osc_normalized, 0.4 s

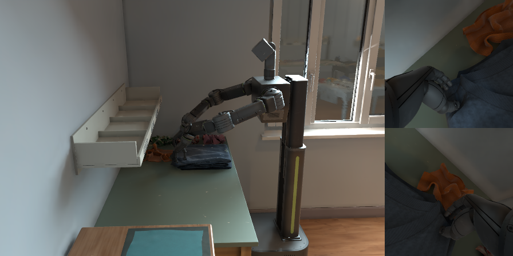R 597 -131 56, -14 2 -99, 98 -11 -14, 23, tips 13 21 104, 18 57 106, 3 57 105, -10 57 102, -23 59 92. L 585 96 64, -14 -2 -99, -97 -17 14, 34, tips 13 -16 104, 18 -63 105, 3 -62 105, -10 -62 102, -23 -63 92. Base. Camera 515 1965 867, 0 -95 -31, -100 1 -2

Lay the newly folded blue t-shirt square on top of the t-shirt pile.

[0.000, 0.000, 0.000, 0.000, 0.000, 0.000, 0.41, -0.001, 0.001, 0.006, 0.000, 0.000, 0.000, 0.000, 0.000, 0.000, 0.000, 0.000, 0.000, 0.000, 0.000, 0.000, -0.041, -0.011, -0.023, 0.000, 0.000, 0.000, 0.13, 0.000, 0.000, 0.000, 0.000, 0.009, -0.002, 0.000, 0.000, 0.000, 0.000, 0.000, 0.000, 0.000, 0.000, 0.000, 0.000, 0.000, 0.000]
